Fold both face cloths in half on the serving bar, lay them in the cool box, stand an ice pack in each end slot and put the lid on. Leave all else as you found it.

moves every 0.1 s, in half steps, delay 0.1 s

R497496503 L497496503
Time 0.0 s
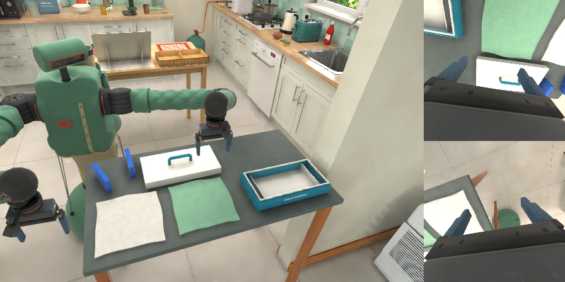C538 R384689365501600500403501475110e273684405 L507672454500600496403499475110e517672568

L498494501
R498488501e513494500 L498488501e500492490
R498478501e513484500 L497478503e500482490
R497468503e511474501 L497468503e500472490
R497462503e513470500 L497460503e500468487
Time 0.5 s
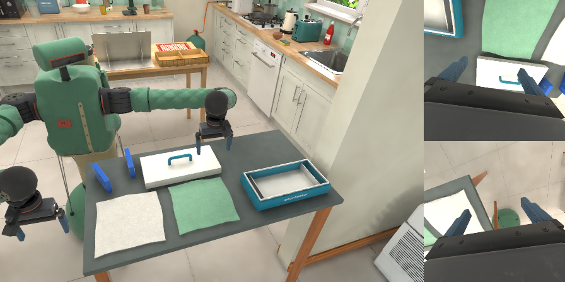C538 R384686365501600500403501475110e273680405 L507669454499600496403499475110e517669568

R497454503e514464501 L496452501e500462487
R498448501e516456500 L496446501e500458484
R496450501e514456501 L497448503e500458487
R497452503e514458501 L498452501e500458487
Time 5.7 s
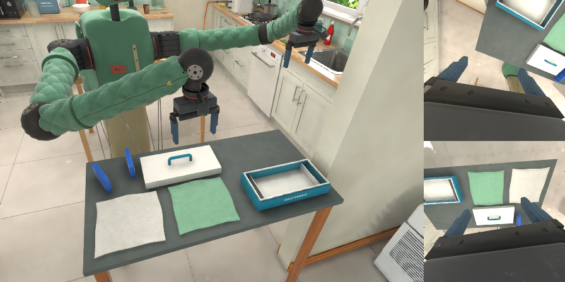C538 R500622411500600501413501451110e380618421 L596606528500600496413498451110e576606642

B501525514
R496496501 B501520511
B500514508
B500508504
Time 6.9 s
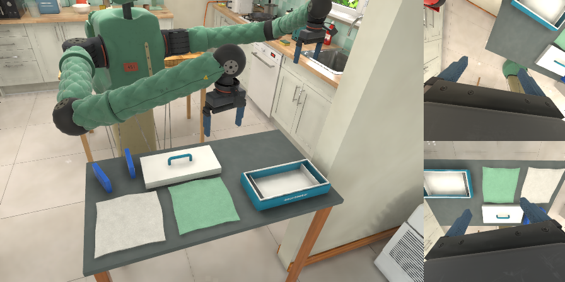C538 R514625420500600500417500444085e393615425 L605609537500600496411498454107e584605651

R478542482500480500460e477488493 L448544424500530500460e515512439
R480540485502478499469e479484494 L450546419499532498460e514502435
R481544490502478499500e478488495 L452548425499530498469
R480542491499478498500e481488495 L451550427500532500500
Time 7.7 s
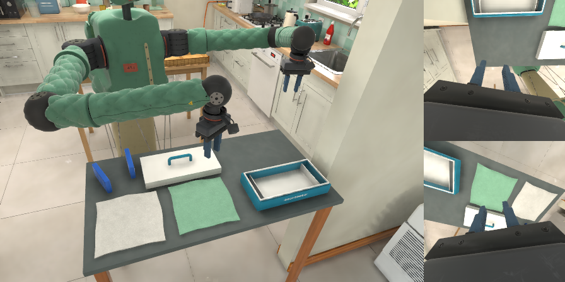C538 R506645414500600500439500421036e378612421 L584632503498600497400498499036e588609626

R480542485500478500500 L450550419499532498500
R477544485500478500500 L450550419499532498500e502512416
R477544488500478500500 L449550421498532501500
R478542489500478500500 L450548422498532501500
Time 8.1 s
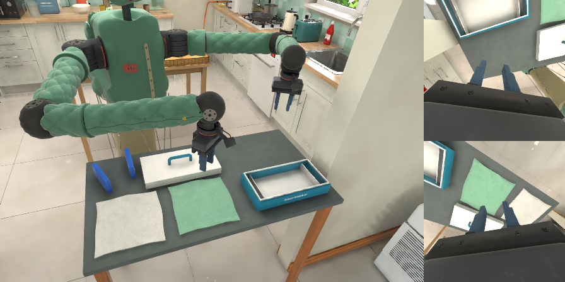C538 R502655411500600500453500412036e374617420 L573644485498600497403498523036e588611610

R480542488500478500500 L454548424500530500500
R481542487500478500500 L453550423499530498500
R481546487500478500500 L451550424499532498500e487518410
R480548488500478500500 L450552422500532500500
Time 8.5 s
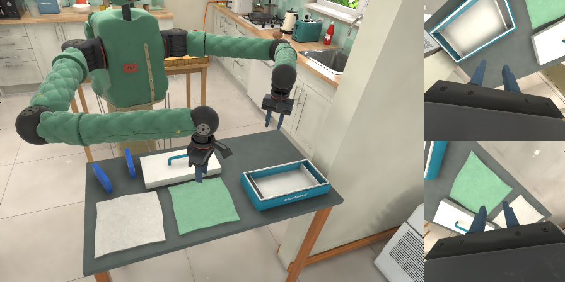C538 R498666409499600501469500405036e370622419 L563656468497600498411498546036e586615593

R479546486500478500500 L450548419498532501500
R479544486502478499500e496526501 L451552421497532500500
R480542488500478497500e493522501 L450552422499532498500
R481540490499478498500 L451548424499532498500
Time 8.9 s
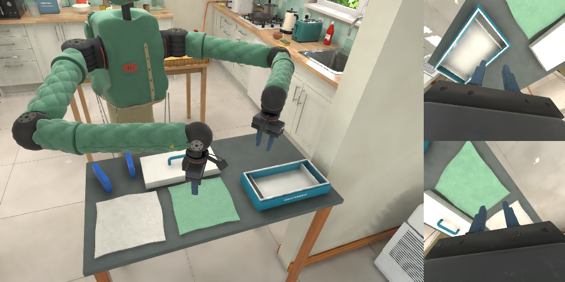C538 R494676406500600501485501401036e366627419 L553667451496600499425498566036e582620575

R480544488500478500500 L451548421500532500500
R480546488500478500500 L451548421500530500500
R480544488500480500500 L448548424497530500500e457528409
R480542488500478500500 L448550424497532500500e452528405
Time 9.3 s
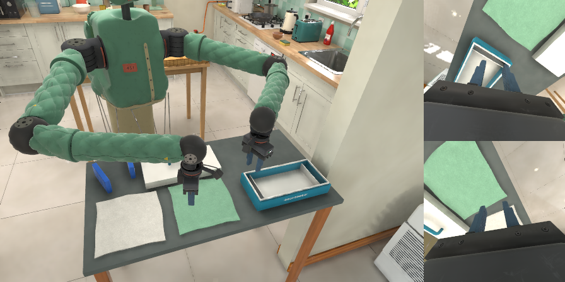C538 R490687403500600501502501400036e362631419 L542679434496600500442498582036e574625557

R480542485500478500500e501538504 L452546425499532498500e447524406
R480544485499478498500e504542505 L452546425499532498500
R481544487499478498500 L454550427497530500500
R484546490500480500500 L461560442498524501500
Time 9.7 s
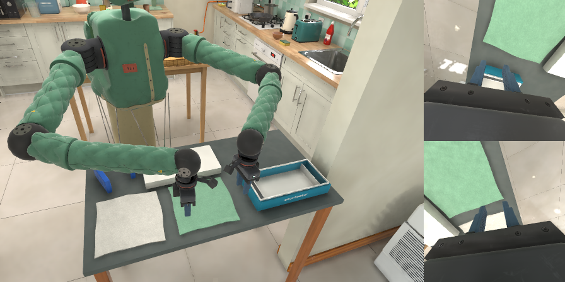C538 R485697400500600501519501402036e359638419 L532690417496600500464498593036e564629540

R487546493500482500500 L473566460500518500500
R492540496498488501500 L486560480499510498500
R496528498498494501500 L496548495
R500510503 L503522503
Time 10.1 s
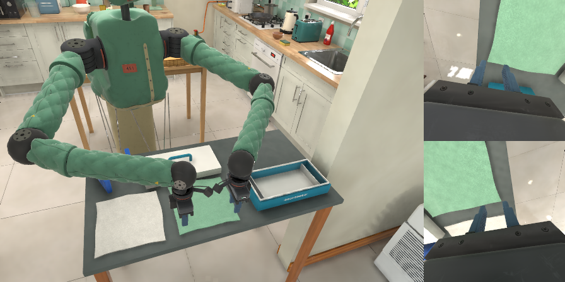C538 R483706398499600501528501404036e358642420 L528704411496600501472498596036e559637535

hold
hold
R500498503
L498498501
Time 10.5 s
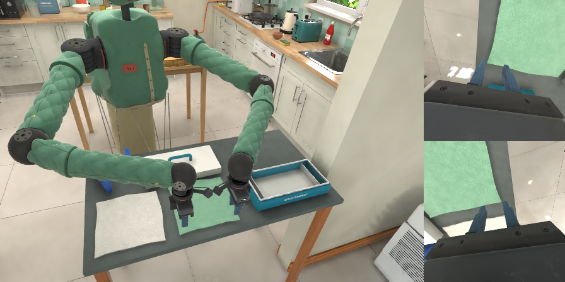C538 R483707398499600501528501404036e357642420 L528704411496600500472499596036e559637535

hold
R501496504 L500496503
R502494506 L502494506
R502494506
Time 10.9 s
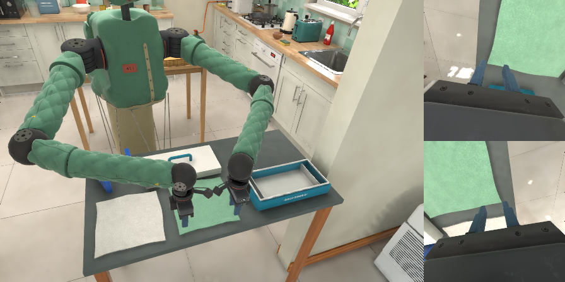C538 R483707399499600501528501404036e358642420 L528705411496600500472499596036e559637535

hold
hold
R504534502 L501534502e481524480
R506568501 L503570500e476538480
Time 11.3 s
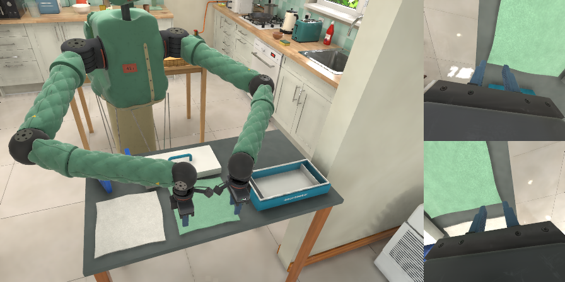C538 R484709399499600500528501404036e358643420 L528707411496600500471499596036e559638535

R503572500 L503572500e475542479
R502546499 L500544500e480528485
R498522504 L498522504e483522485
hold
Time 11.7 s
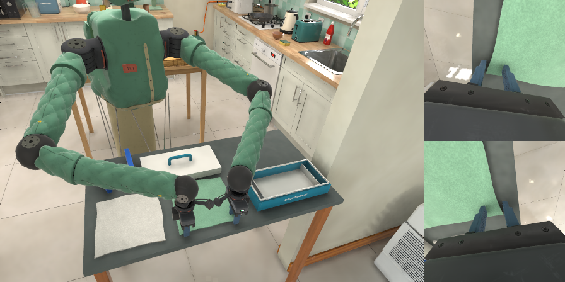C538 R485721398499600501528501404035e360649421 L529719411496600501472498596036e557643534

R498496504
hold
R500498500500498500492 L500500503500500500492
hold
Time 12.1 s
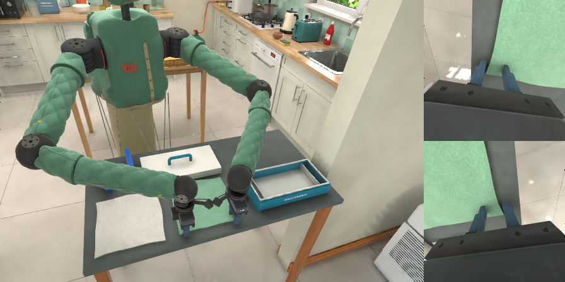C538 R484721399499600501529501404036e360649421 L529719411496600500472498596036e557643534

hold
R500498503500500500492 L500498500500500500492
hold
R501496502499500498492 L500498500497500500492
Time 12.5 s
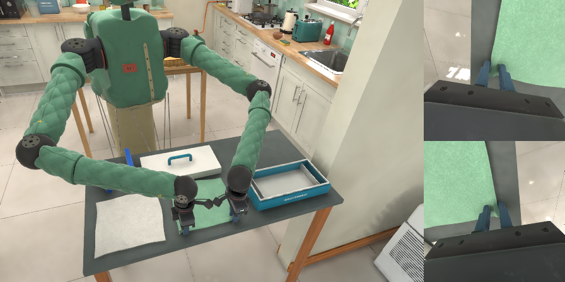C538 R484721399499600501529501404020e360649421 L529719411496600501472498596021e557643534

hold
R498498501500502500495 L501498502500500500494
R498498501
R498498501500500500497 L501498502500500500497
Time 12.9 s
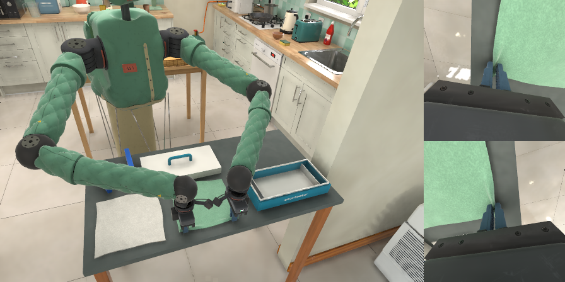C538 R484721399500600501528501404005e360649421 L529719411496600501472498596009e557643534

hold
hold
hold
L501500502497500500497
hold
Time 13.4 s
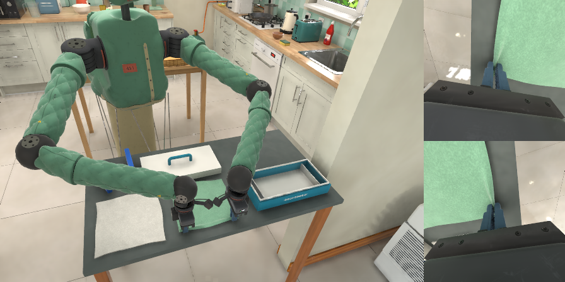C538 R484721399500600501528501404004e359649421 L529719411496600501472498596005e557643534

hold
R498478510 L499480508
R494458521e503486497 L495458517500500500497
R488440536e498474494 L490440529
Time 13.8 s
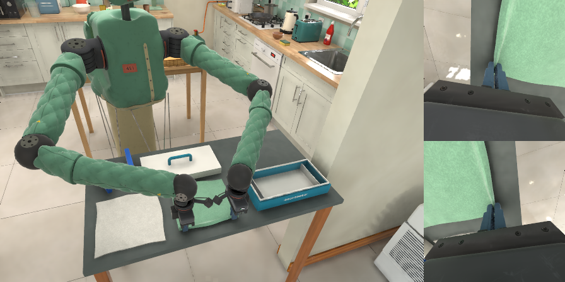C538 R484717400500600501528501404004e358647421 L528715412496600500472499596004e559642536

R483432549e493478495 L486430543
R484434562 L481434559
R481446572 L478444572
R479464576 L475464577e526490538
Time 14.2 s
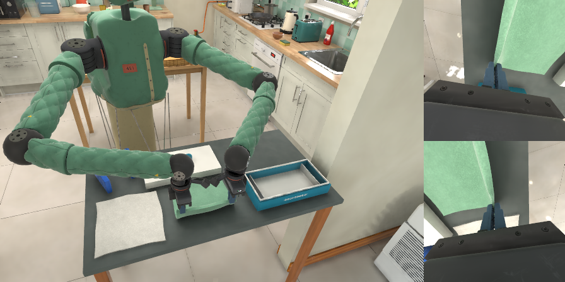C538 R480704413500600500528500404004e352642420 L524702424496600500472499596004e566636545

R476482579 L473480581
R475502580 L472498582
R476516579e495520504 L473514581
R478528572e498520504 L478526574
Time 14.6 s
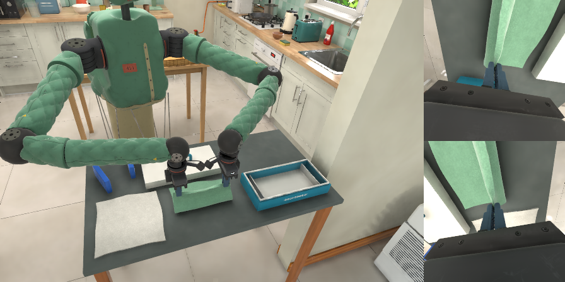C538 R475704430500600500528500404004e348643420 L519701441496600500472499596004e573636556

R481536562 L485536567
R482542551 L487542557
R484544541 L487544544
R487540529 L491540530
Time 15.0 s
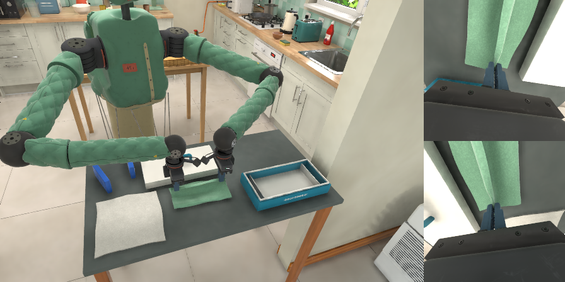C538 R472713441500600501528501404004e346648421 L516710453496600500472499596004e576640564

R491530520 L494530518e497516500
R496516511 L496514508
L498504504
hold
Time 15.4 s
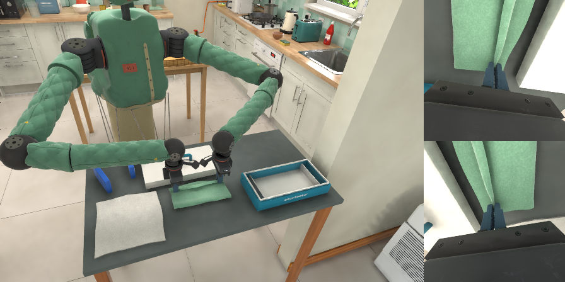C538 R471718444500600501528501404004e345651422 L515715456495600500472498596004e576642566

hold
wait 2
R497496500 L498496501
hold
hold
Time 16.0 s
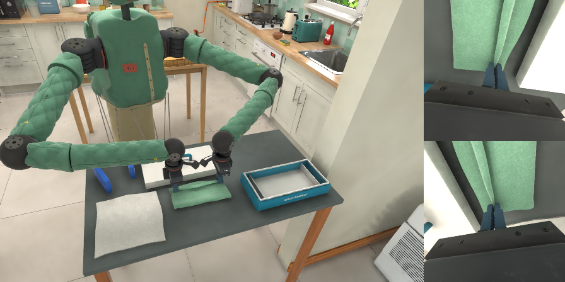C538 R471717443500600501528501404004e345651422 L515715456495600500472498596004e576642566

L498496501
hold
hold
R498496501500500500532 L498496501499500498532
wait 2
L500498503
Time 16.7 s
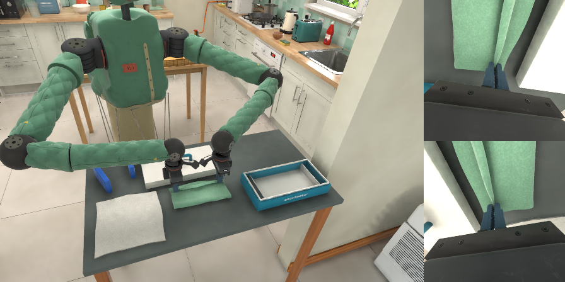C538 R471717443500600501528501404014e345651422 L515714456496600500472499596021e576642566

R498498501
hold
R495490507 L495488507
R491474518 L491474518
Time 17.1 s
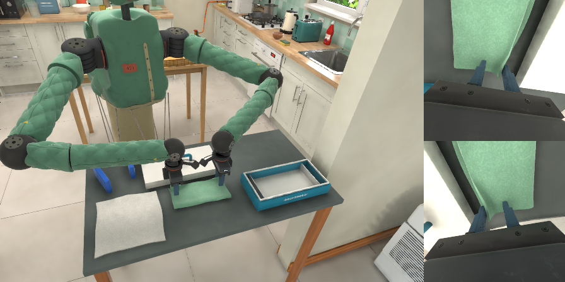C538 R470717443500600501528501404036e345650422 L515714456496600500472499596036e576641566

R491450520 L492450519
R494424515e509466492 L497424513
R490416498 L492414496
R481420477 L475422476e487470459
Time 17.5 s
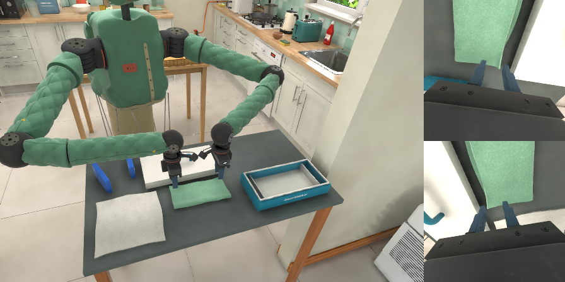C538 R469705446500600500528500404036e343643420 L514702458496600499472499596036e578636567

R464446452 L460448450503500500500e474480433
R449476434 L446478430e458498410
R437494422 L436494418e450508404
R434498422 L436496421e446508405
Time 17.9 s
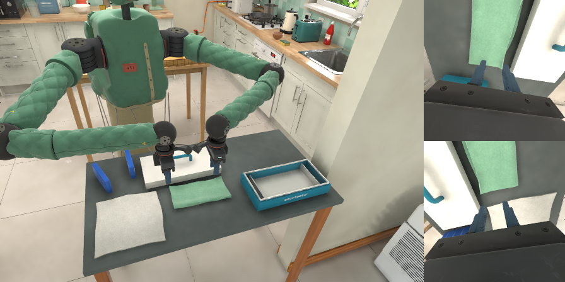C538 R461696435500600501528501404036e332639420 L505694447496600501472498596036e571633551

R435498424 L437494422
R438496427 L440496425
R440494425 L440498425
R440496423e458490508 L440500423e429506413
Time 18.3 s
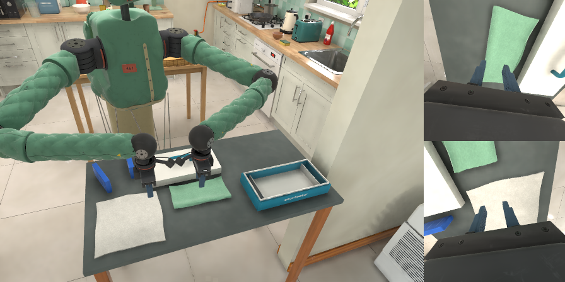C538 R446696417500600501528501404036e317637423 L491694429496600501472498596036e559634533

R440496423 L443498423
R441494421 L443496423
R443494423 L444496424
R443496423 L444496424
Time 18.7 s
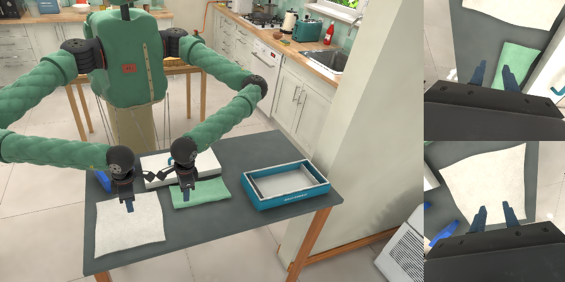C538 R433696400500600501528501404036e307635426 L478694412496600501472497596036e544634518

R439496421e478496508 L440496423e408504425
R440496425e482494507 L441496424e405498428
R446506430e488500504 L445506432
R454528440 L455528444
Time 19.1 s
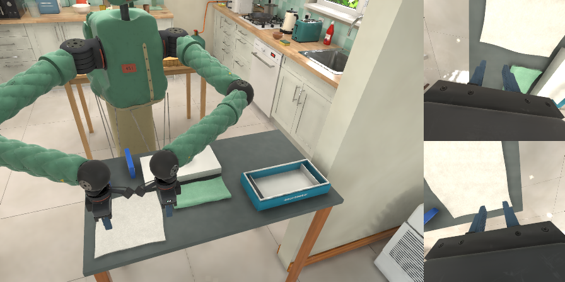C538 R420696382500600501528501404036e301633428 L465694394496600501472497596036e526633504

R470540460 L473542463
R491542482 L489544486
R502530499 L500530500
L504510505
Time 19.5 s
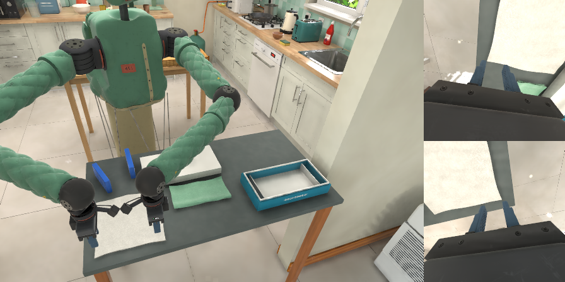C538 R415705375500600501529501404036e300636428 L459703387496600501472498596036e519638500

R501496504
hold
hold
hold
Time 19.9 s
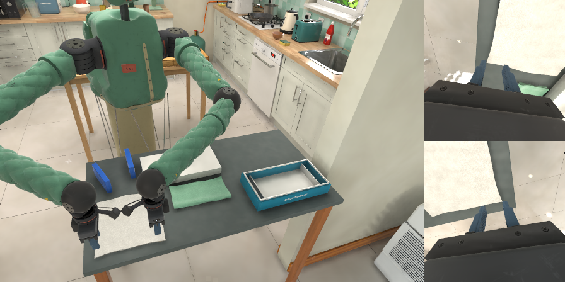C538 R414706375500600501528501404036e300636429 L460704387496600501472498596036e519638500

hold
R505496503 L504498505
L504498505
hold
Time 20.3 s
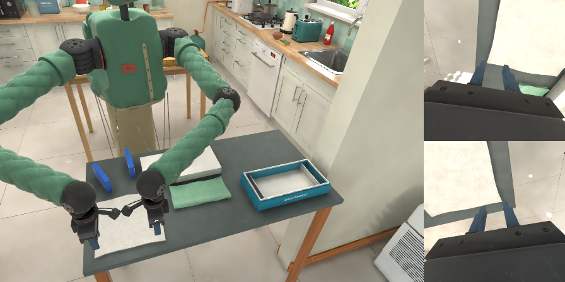C538 R415706375500600501528501404036e300636428 L460704387496600501472498596036e519638501

hold
hold
R503532503 L503534503
R506566501 L507570502
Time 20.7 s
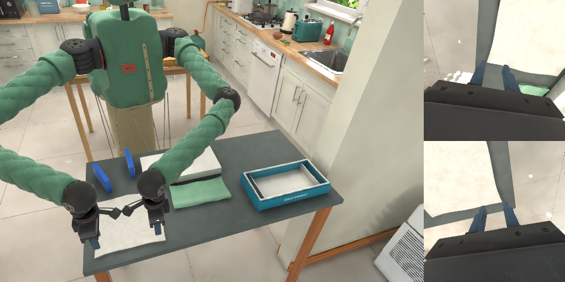C538 R415708375500600501528501404036e301637428 L460706387496600501472498596036e519640501

R506572501 L504574502e468544492
R506548501 L503546500
R503522503 L500520503
L499504506
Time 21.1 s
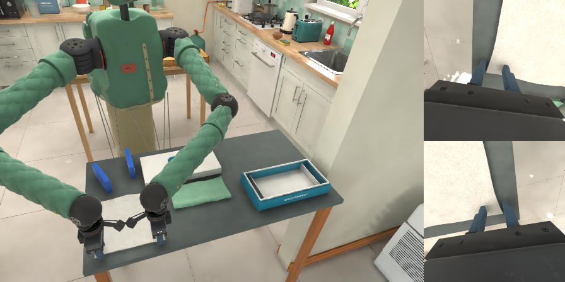C538 R416721374500600501528501404036e303642428 L461719387496600501472498596036e517645501

hold
hold
R501498502500500500492 L500498503500498500492
hold
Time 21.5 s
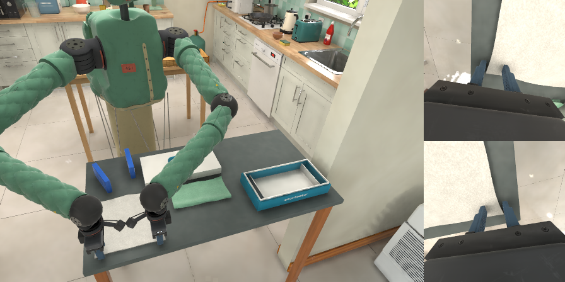C538 R416720374500600501528501404036e303642428 L461719387496600501471498596036e517646501

L500498503
L501498502497500500492
R500496503500500500492
L501498502500500500492
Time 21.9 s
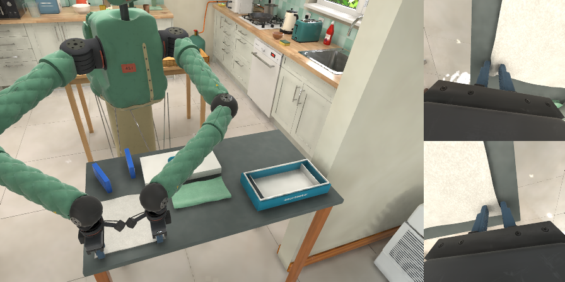C538 R416720375500600501528501404020e303642428 L461719387496600500471499596021e517646501

R500496503498500501492
L501498502500500500494
R503496503500500500495
L501498502497500500497
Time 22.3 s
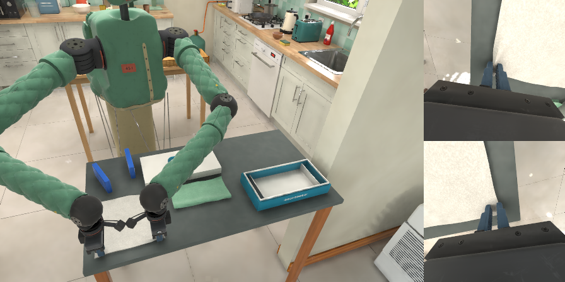C538 R416721375499600501528501404004e303642428 L461719387496600501471498596009e517646501

R500496503500500500497
R500496503 L501498502499500498497
hold
L501498502500500500497
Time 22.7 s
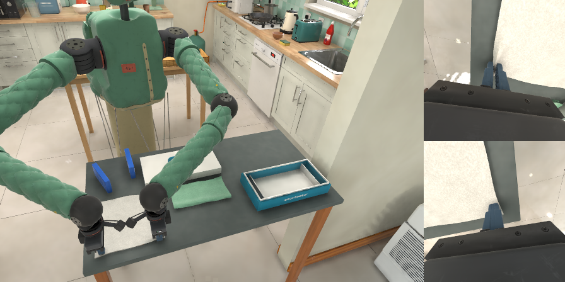C538 R416720375499600501528501404000e303642428 L461719387496600501471498596007e517646501

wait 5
R500496503
hold
hold
R500496503
hold
R500494503500500500536
R501488504
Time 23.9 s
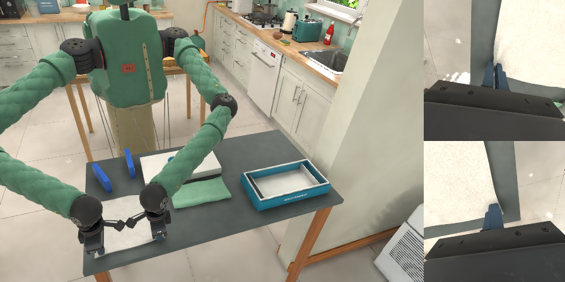C538 R416720375499600501528501404000e303642428 L461719387496600501471498596006e517646501

R501484504
R503486503
R501494502
R501506502e516502495
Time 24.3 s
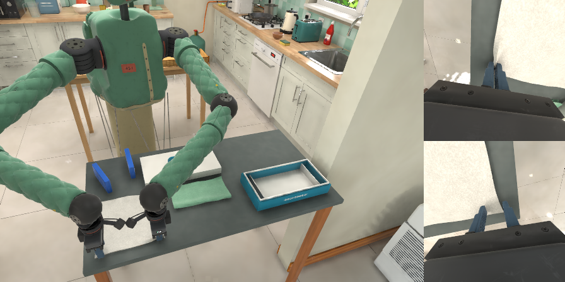C538 R416719375500600501528501404036e303642428 L460718387496600501471498596005e517646501

R501514502e519508495
R503510503
hold
hold
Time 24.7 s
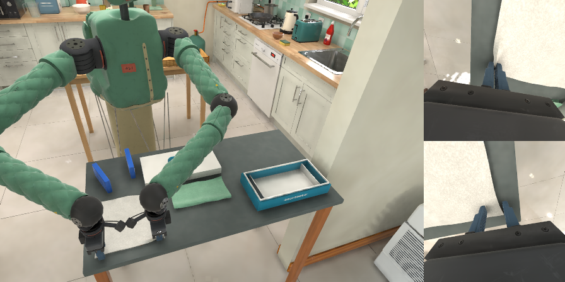C538 R416721375499600501528501404036e303642428 L460718387496600501471498596005e517646501

R501498502499500498492
hold
R500498503500500500500
hold
R501498502500500500492
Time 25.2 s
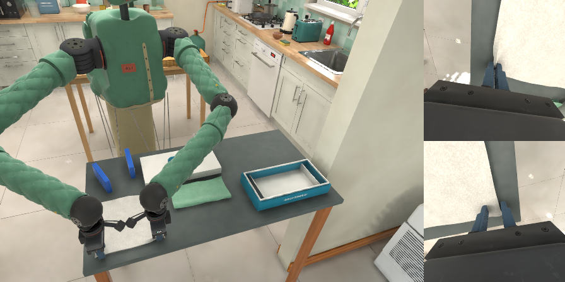C538 R416721375500600501529501404028e303642428 L461718387496600501471498596005e517646501

hold
R501498502498500501492
hold
R501496502499500498495
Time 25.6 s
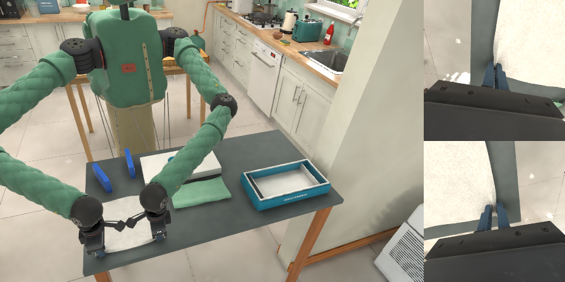C538 R416721375499600501529501404013e304642428 L460718387496600501471498596005e517646501

hold
R500498503500500500497
hold
hold
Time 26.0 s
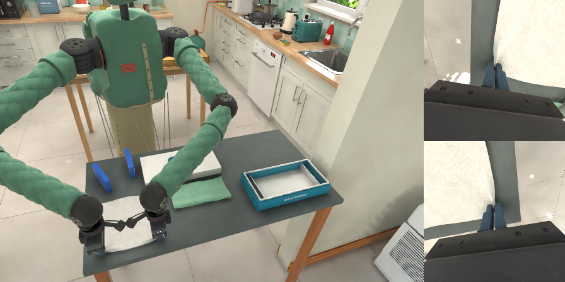C538 R416721375500600501529501404005e303642428 L461718387496600501471498596005e517646501

hold
R498480510498500501497 L499480508
R494460521 L497460518
R489442534 L492440532
